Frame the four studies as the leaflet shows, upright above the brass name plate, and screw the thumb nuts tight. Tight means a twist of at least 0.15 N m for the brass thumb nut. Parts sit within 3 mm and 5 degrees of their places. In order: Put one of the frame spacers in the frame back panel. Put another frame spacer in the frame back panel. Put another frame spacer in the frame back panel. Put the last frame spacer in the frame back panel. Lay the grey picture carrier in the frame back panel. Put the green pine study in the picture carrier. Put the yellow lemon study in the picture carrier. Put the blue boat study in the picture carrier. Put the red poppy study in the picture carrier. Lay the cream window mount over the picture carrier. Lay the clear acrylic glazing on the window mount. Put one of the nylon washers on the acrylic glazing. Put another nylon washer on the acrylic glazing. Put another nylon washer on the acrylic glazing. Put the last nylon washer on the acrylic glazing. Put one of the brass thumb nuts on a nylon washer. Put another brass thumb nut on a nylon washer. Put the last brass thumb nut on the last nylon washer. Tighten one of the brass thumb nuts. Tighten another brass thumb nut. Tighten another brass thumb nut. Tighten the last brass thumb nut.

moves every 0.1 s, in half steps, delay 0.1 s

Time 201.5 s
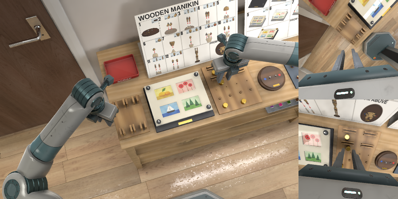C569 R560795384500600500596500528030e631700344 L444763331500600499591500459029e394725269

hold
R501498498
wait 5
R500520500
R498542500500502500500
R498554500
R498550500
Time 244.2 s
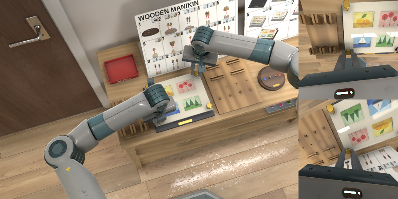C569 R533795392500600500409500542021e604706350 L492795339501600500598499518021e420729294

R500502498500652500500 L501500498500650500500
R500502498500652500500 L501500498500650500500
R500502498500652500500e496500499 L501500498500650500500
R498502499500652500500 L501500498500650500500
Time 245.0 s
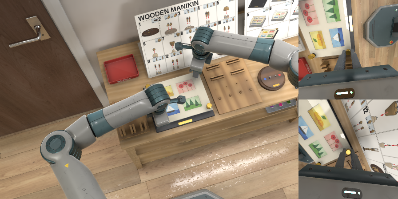C569 R533795392500600500541500591021e603705350 L492795339500600499520499402021e420722296

R500502498500652502500 L501500498500650500500
R500502498500652502500e490496502 L501500498500650500500
R500502498500652500500 L501500498500650500500
R500502498500652500500 L501500498500650500500
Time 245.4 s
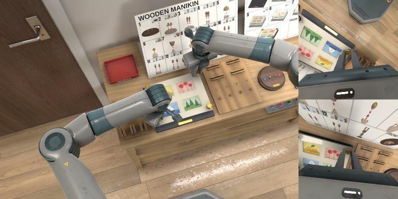C569 R533795392500600500595500531021e604704350 L492795340499600500441499419021e420719296

R500502498500652500500e490496502 L501500498500650500500
R500502498500652500500 L501500498500652500500e501482504
R500502498500652500500 L501500498500652500500
R500502498500652500500 L501500498500652500500
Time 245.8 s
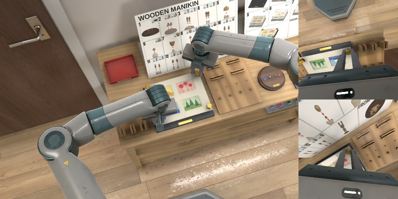C569 R533795392500600500587500450021e603702350 L492795340499600500401499489021e420716297

R500502498500638500500e488498501 L501500498500636500500
R500502498500596500500 L500500498500594500500
L500500498500552500500
hold
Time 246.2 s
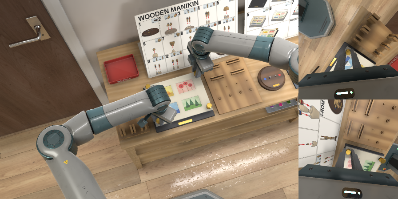C569 R533795392500600500536500407021e602701350 L492795340500600501416499554021e420713297

hold
hold
hold
R500498498
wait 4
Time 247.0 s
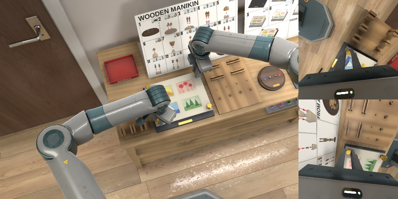C569 R533795392500600500531500405021e602700350 L492795340500600501419499559021e419713297

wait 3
R500498498500500500515 L500500498500500500514
R500498498500500500508 L500500498500500500508
hold
hold
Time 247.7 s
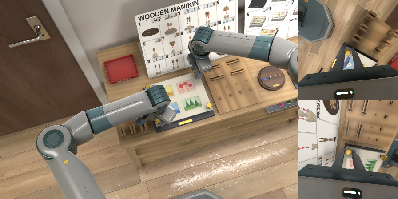C569 R533795392500600500531500405029e602700350 L492795339500600501419499559029e419713297

R501498498500498500500 L501496498500496500500
R501498498500464500500 L501496498500462500500
R501500498500418500500 L501498498500418500500
R500502498500380500500e496514501 L500500498500380500500
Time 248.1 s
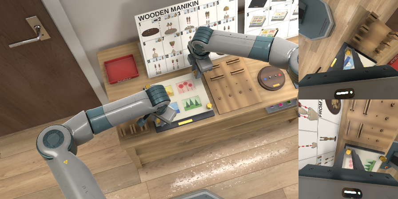C569 R533795392500600499540500408029e602701350 L492795339500600500414500551029e419713297

R500502498500360500500 L500500498500360500500
R500500498500354500500 L500498498500352500500
R500500498500352500500e497512503 L501498498500350500500e501520498
R501498498500350500500 L500498498500350500500
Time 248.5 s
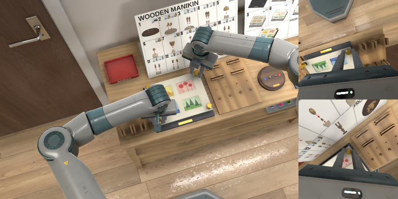C569 R533796392500600499592500460029e603702350 L492795339500600500402500478029e419716297

R501498498500350500500 L500498498500350500500
R501498498500350500500e496510501 L500498498500350500500e504518499
R500498498500350500500 L500500498500350500500
R500498498500350500500 L500498498500350500500
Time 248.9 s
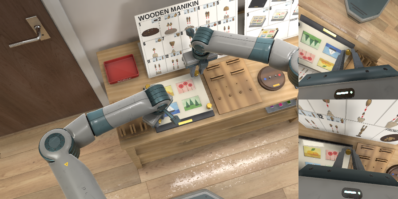C569 R533796392500600500587500550029e603704350 L492795340500600500460500408029e419720296

R500498498500350500500e496508499 L501498498500350500500
R500498498500350500500 L501498498500350500500
R501498498500350500500 L501498498500350500500
R501498498500350500500e496508501 L501500498500350500500e504520499
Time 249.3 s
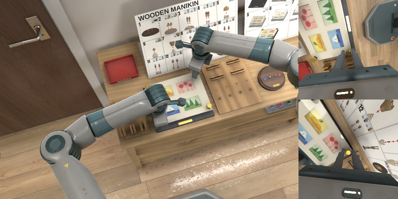C569 R533795392500600500532500595029e603705350 L492795340500600500531500405029e419722295

R501498498500350500500 L501500498498350500500
R500496498500348500500 L500498498498350500500
R500496498500348500500e498504499 L500498498500350500500
R500498498500350500500 L500498498500350500500
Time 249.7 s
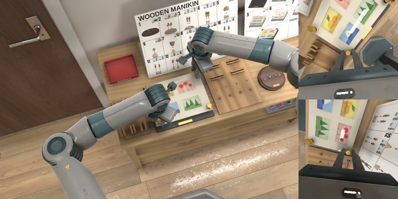C569 R533796392500600500451500587029e604706350 L492795339500600499591499458029e420726295

R500498498500350500500 L500500498500350500500
R500498498500350500500e498506499 L500498498500350500500
R500498498500350500500 L501498498500348500500
R501498498500350500500 L501498498500348500500e507528494
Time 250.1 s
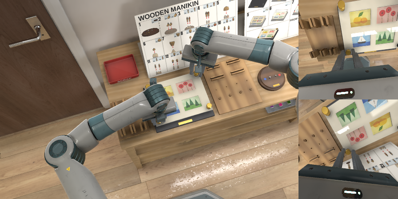C569 R533796392500600500403500522029e604706350 L492795339501600500592500539029e420731294

R501498498500350500500 L501498498500350500500
R501498498500350500500e500506498 L501498498500350500500
R500498498500378502500 L500498498500378500500
R500498498500422500500 L500500498500424500500
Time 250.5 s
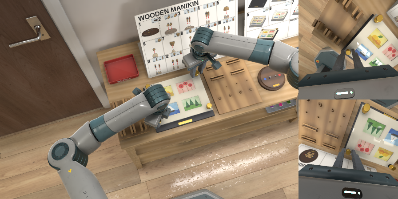C569 R533795392500600500422500437029e604707350 L492795339500600500526500597029e422736292

L500500498502464500500
hold
hold
hold
